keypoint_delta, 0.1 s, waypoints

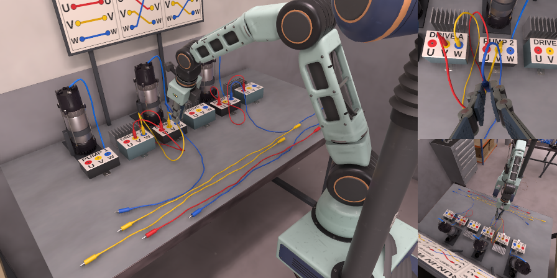R -130 555 959, -25 89 38, 55 -19 81, 11. Base. Camera 715, -2 56 83, 100 4 0

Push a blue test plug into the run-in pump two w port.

R513504581473475529466484507 B499501500
